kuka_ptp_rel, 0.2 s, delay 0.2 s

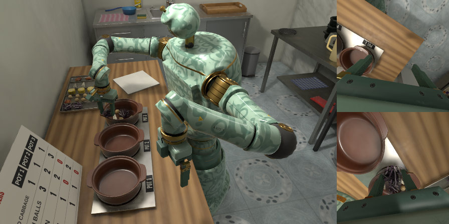R joints 108 31 -95 107 -119 105 -8, 476 -111 128, 0 -1 -100, 77 -64 1, 45. L joints 135 81 -99 113 159 -141 88, 400 421 253, 0 0 -100, 0 100 0, 110. Torso joints 245. Base. Camera 613 823 794, -35 -72 -60, -89 45 -1

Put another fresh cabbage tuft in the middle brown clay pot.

R: PTP_REL {A1 -0.05, A2 -7.72, A3 0.03, A4 -5.34, A5 0.36, A6 -0.35, A7 -1.45}
R: GRIP(43.8)
